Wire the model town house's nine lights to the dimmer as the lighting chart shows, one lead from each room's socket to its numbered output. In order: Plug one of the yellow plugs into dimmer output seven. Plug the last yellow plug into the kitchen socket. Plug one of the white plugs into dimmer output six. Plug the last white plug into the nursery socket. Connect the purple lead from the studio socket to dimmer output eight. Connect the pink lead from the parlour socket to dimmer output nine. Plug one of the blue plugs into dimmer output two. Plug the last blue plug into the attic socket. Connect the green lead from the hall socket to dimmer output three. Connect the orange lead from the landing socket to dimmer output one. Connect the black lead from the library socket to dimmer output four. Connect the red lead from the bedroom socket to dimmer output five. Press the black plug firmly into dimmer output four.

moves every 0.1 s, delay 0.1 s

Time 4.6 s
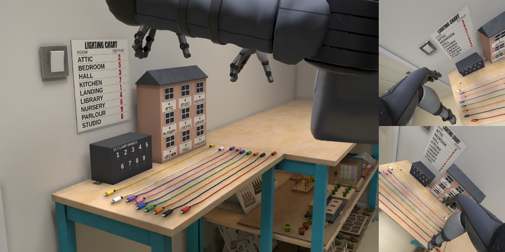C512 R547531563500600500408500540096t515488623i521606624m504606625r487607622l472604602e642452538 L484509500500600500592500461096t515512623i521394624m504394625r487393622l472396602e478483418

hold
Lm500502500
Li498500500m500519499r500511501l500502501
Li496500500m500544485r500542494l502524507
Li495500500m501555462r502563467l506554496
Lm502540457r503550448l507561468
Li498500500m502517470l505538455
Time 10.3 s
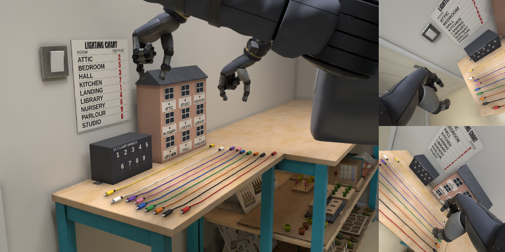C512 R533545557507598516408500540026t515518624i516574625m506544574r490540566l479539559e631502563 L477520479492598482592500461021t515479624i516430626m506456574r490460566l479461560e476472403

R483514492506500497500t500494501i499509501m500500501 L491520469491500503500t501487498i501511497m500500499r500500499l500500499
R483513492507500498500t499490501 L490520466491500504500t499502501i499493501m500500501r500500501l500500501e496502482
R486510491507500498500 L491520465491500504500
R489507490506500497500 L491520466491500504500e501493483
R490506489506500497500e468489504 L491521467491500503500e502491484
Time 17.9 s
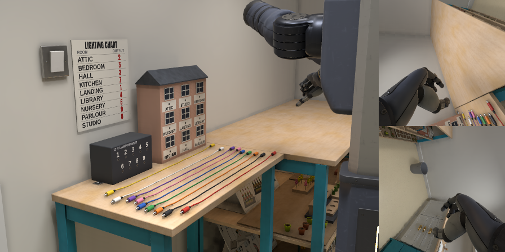C512 R718557561566570471541500591030t515516624i515578625m506544574r491540566l479539560e740487518 L600558613434569529460500408017t515475625i515431625m506456574r490460566l479461560e557481599

B517500500
B506500501
B500500505
R499499498 B499500513
B499500521
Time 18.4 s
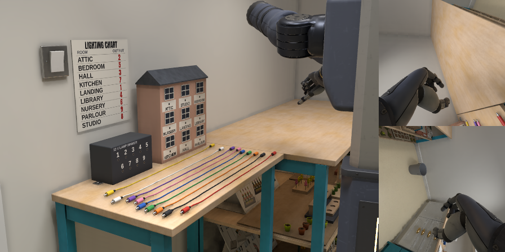C512 R721557569566570471540500592030t515516624i515578625m506544574r491540566l479539560e743487527 L603557620434569528461500408017t515475625i515431625m506456574r490460566l479461560e560481607

L499501502 B500500528
R499500502 B500500535
R499500501500499500500 B500500542
B500500549
L499499499 B500500555
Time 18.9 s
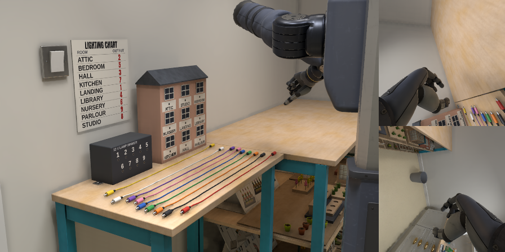C512 R711557581569570479529500596030t515516624i515578625m506544574r491540566l479539560e738487541 L587557618431569521472500404017t515475625i515431625m506456574r490460566l479461560e546481599

B500500560
L499500500 B500500564
R499499500 B500500569
B500500573
B500500576
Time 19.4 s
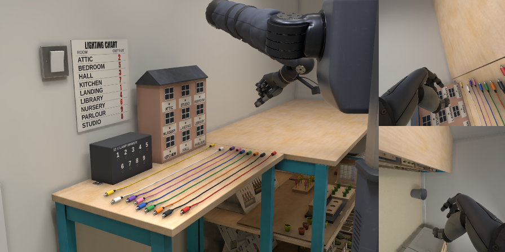C512 R686557600572570496505500600030t515516624i515578625m506544574r491540566l479539560e722487568 L557557607428569504495500400017t515475625i515431625m506456574r490460566l479461560e522481579

R499500500 B500500578
B500500580
L500500499 B500500582
B500500582
B500500582
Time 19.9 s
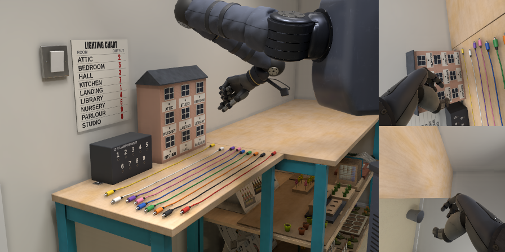C512 R649557616569570518475500597030t515516624i515578625m506544574r491540566l479539560e693487597 L524557584430569482525500403017t515475625i515431625m506456574r490460566l479461560e499481547

B500500581
L500500500 B500500579
B500500576
B500500574
B500500570
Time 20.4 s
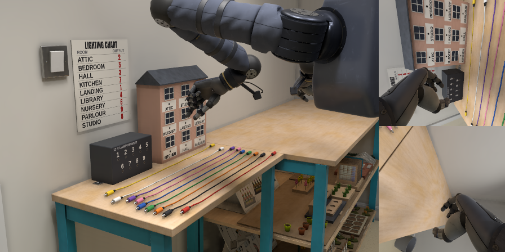C512 R609557620561570538446500584030t515516624i515578625m506544574r491540566l479539560e656487615 L500557551439569462554500416017t515475625i515431625m506456574r490460566l479461560e487481508

B500500565
R501500500 B500500560
B500500555
B500500549
B500500543
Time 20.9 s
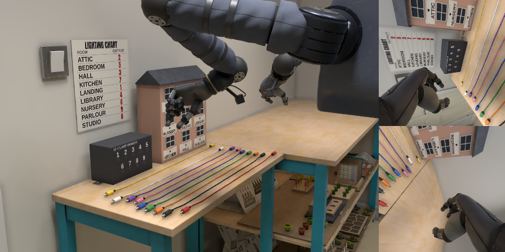C512 R577557614549570552427500569030t515516624i515578625m506544574r491540566l479539560e624487621 L488557521450569448573500431017t515475625i515431625m506456574r490460566l479461560e486481476

L501500501 B500500536
R501500501 B500500529
B500500522
L500499501 B500500514
R502500500 L500499501 B500500506
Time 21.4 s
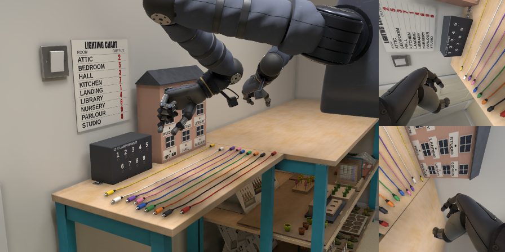C512 R561557608542570558419500559030t515516624i515578625m506544574r491540566l479539560e607487621 L485557504458569442581500441017t515475625i515431625m506456574r490460566l479461560e489481459

hold
hold
hold
hold
R499501501 L498501500
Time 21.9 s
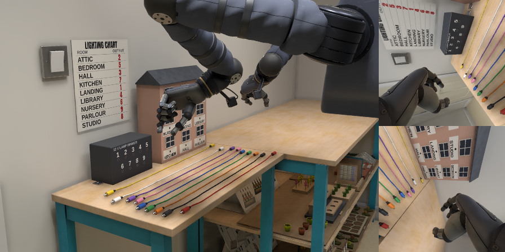C512 R560557608541570559418500558030t515516624i515578625m506544574r491540566l479539560e606487621 L485557503458569441582500442017t515475625i515431625m506456574r490460566l479461560e489481458

R497503502500499500500 L496503501
R495506504500497500500 L493506501
R492509506500496500500 L490509502
R489512508500496500500 L487512503500499500500
R486514510500496500500 L485515504
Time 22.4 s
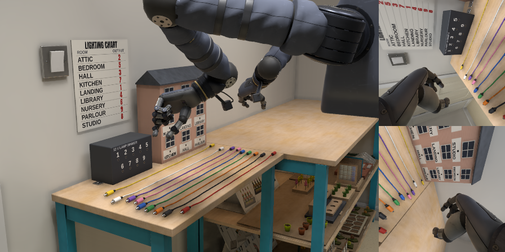C512 R557560610539570560416500554030t515516624i515578625m506544574r491540566l479539560e606488621 L481560503458569441582500442017t515475625i515431625m506456574r490460566l479461560e489482458

R486515511500495500500 L483517505
R486516512500494500500 L481518505500499500500
R484517513500493501500 L480518504
R482518513500493501500 L480519504e498519498
R482519513500493500500e502516502 L479519505501499500500
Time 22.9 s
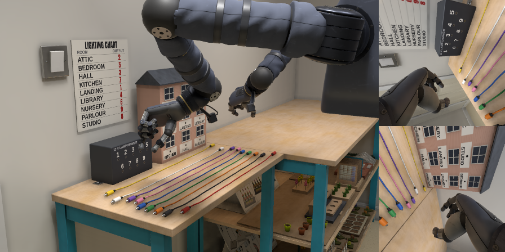C512 R548569617532569564411500545030t515516624i515578625m506544574r491540566l479539560e605492621 L471570506460569440583500444017t515475625i515431625m506456574r490460566l479461560e488488459

R482520514500493500500 L477519505e498521497
R483521515500493501500e501516501 L478519506e498524497
R482521515500493501500 L480521505
R482520514500494501500e501519500 L482520504500499500500
R483518513500494501500 L483517504
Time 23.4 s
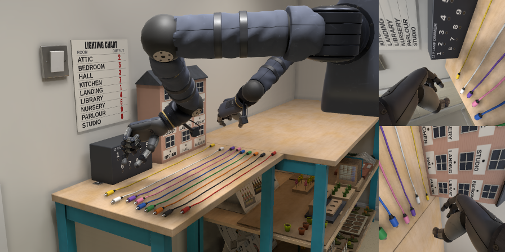C512 R538581625524569568406500533030t515516624i515578625m506544574r491540566l479539560e605500622 L459581509461569440584500445017t515475625i515431625m506456574r490460566l479461560e487500459

R487517512500495500500 L484515504
R489514510500496500500 L486513503e501515499
R491513507500497501500 L489512502
R492511506500497501500 L491511501
R493510505 L493509502
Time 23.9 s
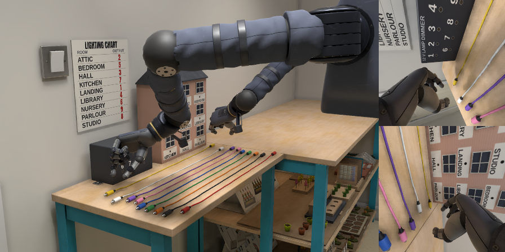C512 R530589631519569570403500526030t515516624i515578625m506544574r491540566l479539560e603506621 L451589510462569439584499446017t515475625i515431625m506456574r490460566l479461560e487507461

R493509505 L494509503
R493508504500499500500 L495509503
R494508504500498500500 L495509501
R495507504 L495508501
R496507503 L497508501
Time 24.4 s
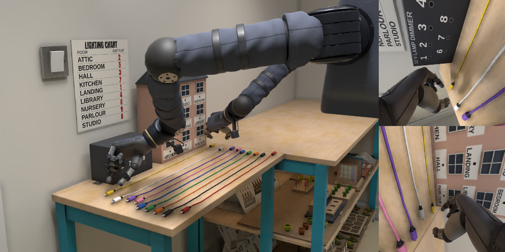C512 R527594633517569570403500523030t515516624i515578625m506544574r491540566l479539560e601510619 L448595512461569439584500446017t515475625i515431625m506456574r490460566l479461560e488511463

R497506502500499501500 L497506501
R498505502 L497505501
R498503502500499500500 L498504501
R498502501 L499503501
L500501501
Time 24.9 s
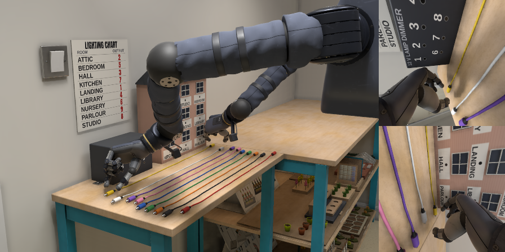C512 R525597635516569570402500522030t515516624i515578625m506544574r491540566l479539560e600512619 L446598512461569439584500446017t515475625i515431625m506456574r490460566l479461560e489513464

hold
R500500500
hold
hold
hold
L500500499
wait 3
R500500500
hold
R499502500 L500501499
R499503499 L500503500
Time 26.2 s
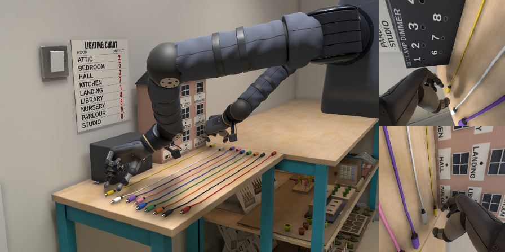C512 R525597635516569570402500522030t515516624i515578625m506544574r491540566l479539560e600512618 L446598512461569439584500446017t515475625i515431625m506456574r490460566l479461560e489514464

R500503499 L500504500
R501504500 L500504500
R501505501 L499504499
R500505500 L499504500
R500504500 L500504500501500500500
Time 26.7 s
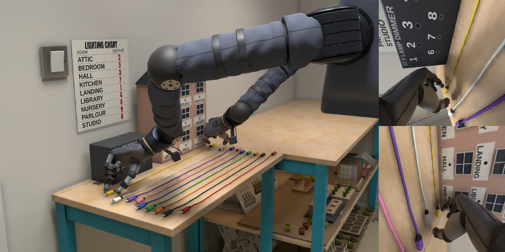C512 R525600635516569570402500522030t515516624i515578625m506544574r491540566l479539560e600514618 L446600512461569439584500446017t515475625i515431625m506456574r490460566l479461560e489515465

R500504500 L500504500
R500504500 L500504500
R500503501e504507500 L500503501
R501502501 L500502501
R501502500
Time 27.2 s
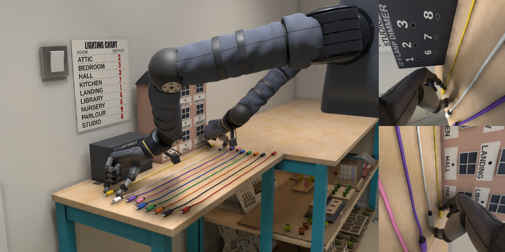C512 R525602635516569570402500522030t515516624i515578625m506544574r491540566l479539560e600516618 L446602512461570440584500446017t514476625i515431625m506456574r490460566l479461560e489516465

L500502501500500500500t501500500
R500500500 L500500499
L500500499
hold
Rt501499500
Rt502499501 Lt502499500
hold
R499500499499501500500t501509500i500492500
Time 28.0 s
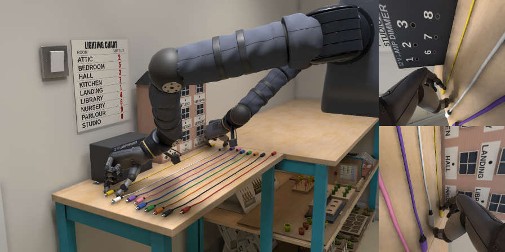C512 R525602635516569570402500522031t514515624i515578625m506544574r491540566l479539560e600517618 L446602512461570440584500446017t514476624i515431625m506456574r490460566l479461560e489516465

R499500498499503500500t500512500i500488500
R499500498500506500500t501505500i500494500
R499500498500509500500t502515497i502486497m500500499r499500499l500500498
R498500497500511500500t503526492i504475492m500500497r499500497l501500497
R497499496500513500500i503477492r500500497
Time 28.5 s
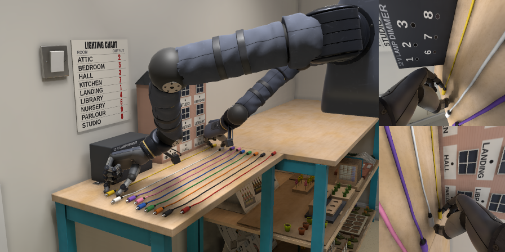C512 R525602634522570568405500530015t515526624i516567625m506543574r490540566l478539560e598518616 L446602512461570440584500446017t515475624i515431625m506456574r490460566l479461560e489516465

R497499496500513500500t501509498i501493498m500500497r500500497l501501497
R498499498500512499500t501500500i499501501m500500497r500500497
R499500499500510499500t500498501i499503502m500500497l501500498
R499499498500507500500t500496501i499504501m500500497r500500497l500500498
Rt500499501i500501501m500500497r500501498l500501498
